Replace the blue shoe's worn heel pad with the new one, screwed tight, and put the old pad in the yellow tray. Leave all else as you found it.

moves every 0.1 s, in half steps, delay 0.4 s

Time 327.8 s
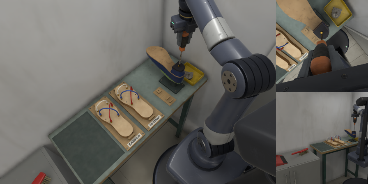C556 R539642402501600500596499528029e561598322

R500504500500504500500
R500504500500512500500
R500506500500518500500
R504506502499518502500
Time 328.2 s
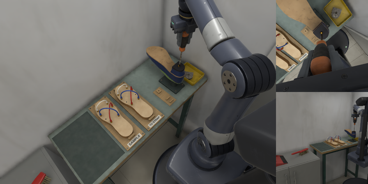C556 R539643402501600500596499528029e561598322

R504504502499518502500
R502504501500520500500
R498504499501520498500
R500504500501518498500
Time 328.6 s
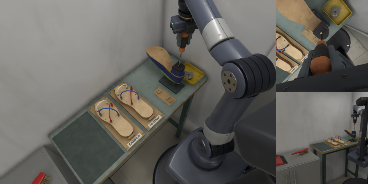C556 R539643402501600500598499521029e561598322

R502504501500518500500
R502504501500518500500
R501504498501518498500
R501504498501518498500
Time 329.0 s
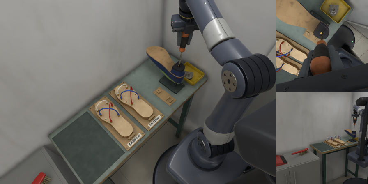C556 R539643402500600500600500505029e561598322

R500500500500494500500
hold
hold
hold
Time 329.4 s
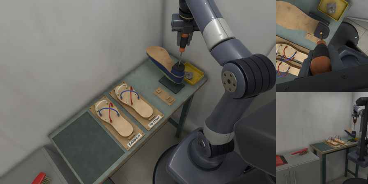C556 R539643402500600500600500493029e561598322

hold
hold
hold
hold
hold
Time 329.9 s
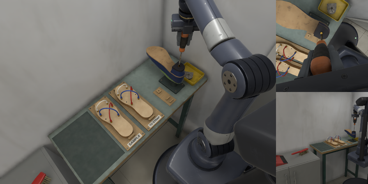C556 R539643402500600500600500496029e561598322

R504500502499502502500
R504500502499506502500
R500500500500510500500
R498500499501512498500
R502500501500512500500
R500500500500510500500
R500500500500512500500
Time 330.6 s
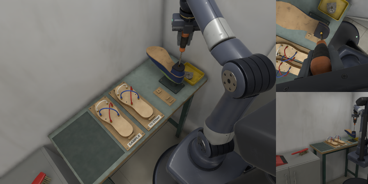C556 R539643402500600499600500492029e561598322

R500500500500512500500
R500500500500512500500
R502500501500510500500
R502500501500510500500
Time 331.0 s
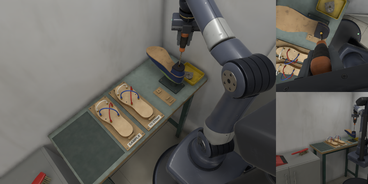C556 R539643402500600499599500483029e561598322

R502500501500512500500
R498500499501512498500
R498500499501512498500
R502500501500510500500
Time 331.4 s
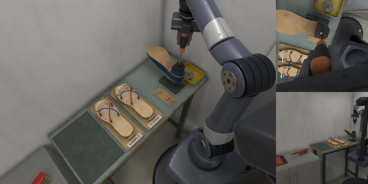C556 R539643402500600499597500476029e561598323

R505500498501510503500
R504500497502512501500
R498500499501512498500
R497500501499512497500
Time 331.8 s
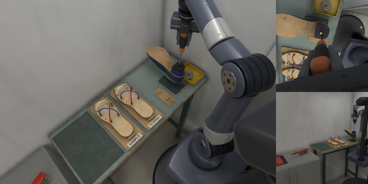C556 R539643402500600499594499467029e561598323

R502500501500512500500
R502500501500512500500
R502500501500510500500
R503500499500510500500
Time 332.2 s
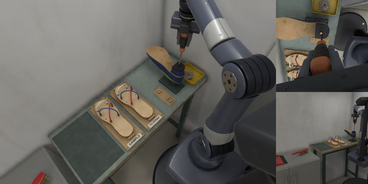C556 R539643402500600499591500458029e561598322

R503500499500512500500
R501500498501512498500
R499500502499512497500
R501500503498512499500
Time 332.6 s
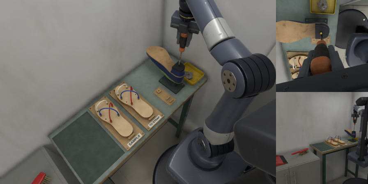C556 R539643402499600499587500451029e561598322

R503500499500510500500
R502500496503510499500
R501500498501512498500
R504500502498512499500
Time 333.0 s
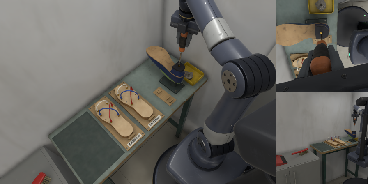C556 R539643402499600498582500443029e561598323

R504500502498512499500
R501500498501512498500
R503500499501510498500
R502500501499510497500
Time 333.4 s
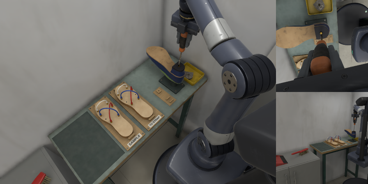C556 R539643402499600499577500436029e561598322

R500500500499512497500
R504500497501512498500
R502500496501512498500
R500500500499512497500
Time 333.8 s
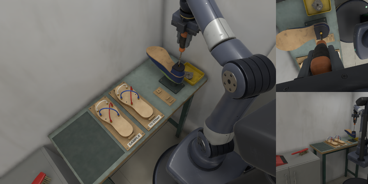C556 R539643402498600499572501431029e561598322

R501500498499510497500
R504500500498510499500
R504500500498512499500
R501500498499512497500
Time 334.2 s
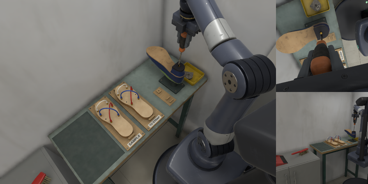C556 R538643402499600500564500423029e561598322

R503500499499512497500
R501500498499512497500
R504500500498512499500
R501500498499510497500
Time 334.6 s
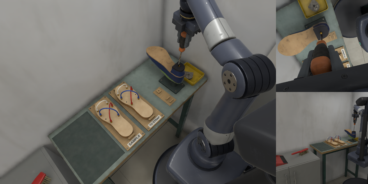C556 R538643402498600500558501418029e561598322

R501500498499510497500
R501500498499512497500
R504500500498512499500
R504500500498510499500
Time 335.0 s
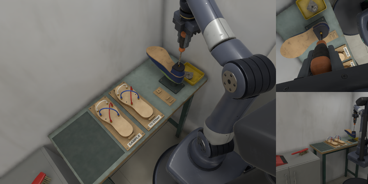C556 R538643402498600500550501414029e561598322

R501500498499512497500
R501500498499512497500
R501500498499512497500
R504500500498512499500
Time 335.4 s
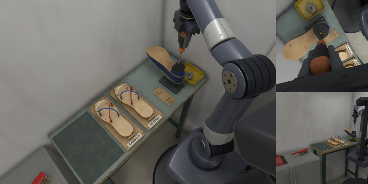C556 R538643402498600500543501410029e561598322

R504500500498510499500
R500500500497510496500
R500500500497512496500
R501500498499512497500
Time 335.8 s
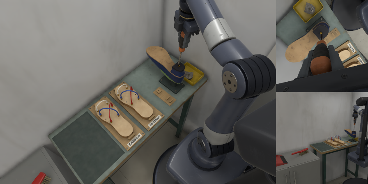C556 R538643402498600500535501406029e561598322

R504500500498512499500
R503500499498510499500
R501500498499510497500
R501500498499512497500
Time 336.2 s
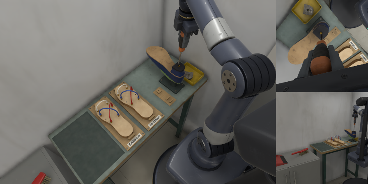C556 R538643402498600500526500403029e561598322

R503500499498512499500
R503500499498512499500
R501500498499512497500
R501500498499510497500
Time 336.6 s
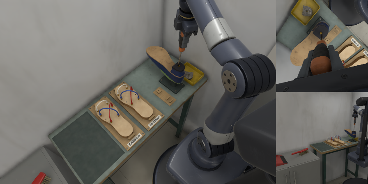C556 R538643402498600500518500402029e561598322

R503500499498510499500
R503500499498512499500
R501500498499512497500
R501500498499512497500
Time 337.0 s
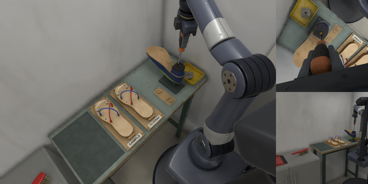C556 R538643402498600500509500400029e561598322

R504500497498512499500
R503500499498512499500
R502500501496510498500
R498500499497510496500
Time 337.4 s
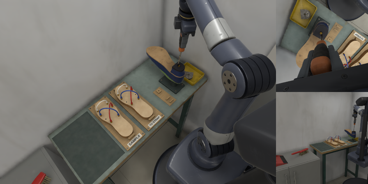C556 R538643402498600500500500400029e561598322

R499500497499512497500
R503500499498510499500
hold
hold
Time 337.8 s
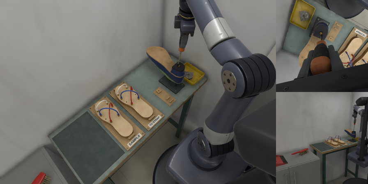C556 R538643403498600500492499400029e561598323

hold
hold
R500502500
hold
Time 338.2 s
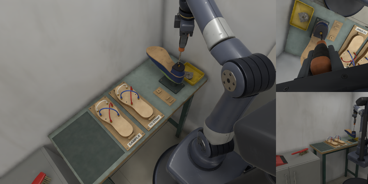C556 R538643403498600499488499401029e561598323

hold
R500504500
hold
hold
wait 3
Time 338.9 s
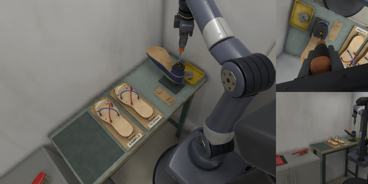C556 R538643403498600499488499401029e561598323

hold
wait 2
R500506500
R500508500
R500510500
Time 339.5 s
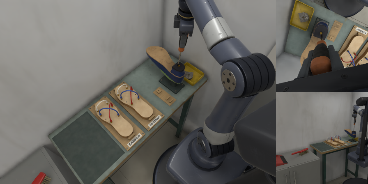C556 R538643403498600499488499401029e561598323

R501510498500502500500
R499512502498516499500
R499512502498530499500
R499512502498536499500
R502510501497536501500
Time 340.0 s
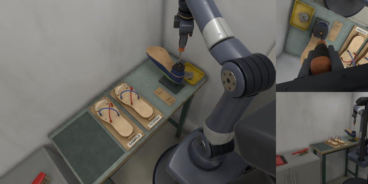C556 R538643403498600500487500401029e561598323

R502510501497536501500
R498512499498536499500
R498512499498538499500
R502510501497534501500
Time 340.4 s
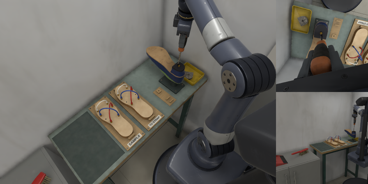C556 R538643403499600500466500406029e561598323

R504498500
R501494503496502498500
R501494498499494497500
R500498496501492498500
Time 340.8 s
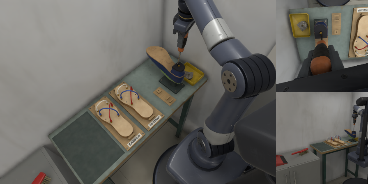C556 R538644403498600501440499420029e561598322

R501496498500494500500
hold
R502496501
R502494501
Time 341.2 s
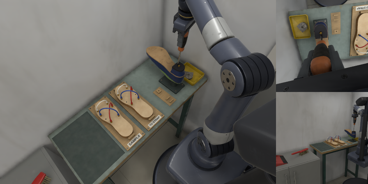C556 R538643403498600500442499419029e561598323

hold
hold
hold
hold
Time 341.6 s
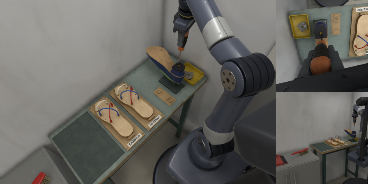C556 R538642403498600500443499418029e561598323

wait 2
R497498501499500497500
R497498501499480497500
R500500500500444500500
R499500497500418500500
R501498498500410500500
R501498498500410500500
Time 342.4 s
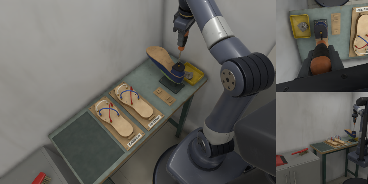C556 R537642404499600499444499417029e561599324

R502500501499412502500
R501498498500410500500
R503498499500412500500
R501498498500410500500
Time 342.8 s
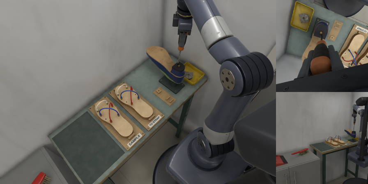C556 R537642403500600499501499400029e561599324

R500500500500412500500
R500500500500412500500
R500500500500410500500
R500500500500410500500
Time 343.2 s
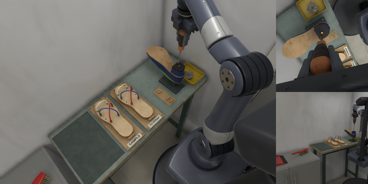C556 R538642403500600499564499423029e561599324

R501498498500410500500
R503498499500408500500
R503500499500412500500
R502500501500412500500
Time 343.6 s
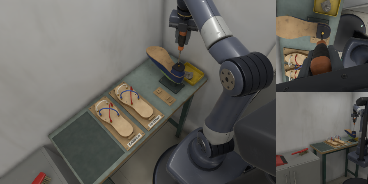C556 R537642403501600499598499480029e560599324

R502500501500412500500
R502500501500410500500
R500498500500410500500
R500498500500410500500
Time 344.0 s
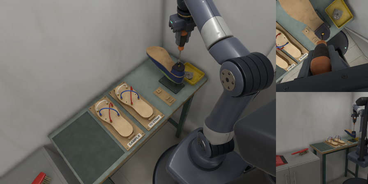C556 R538642403501600500589499546029e561598324

R500500500500410500500
R502500501500412500500
R500498500500408500500
R500498500500410500500
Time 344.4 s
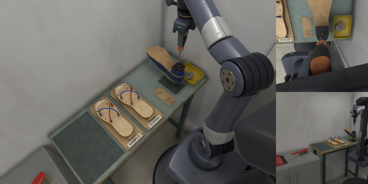C556 R538642403501600500547499588029e561598324

R500500500500412500500
R500500500500412500500
R498498499500410500500
R498498499500432500500
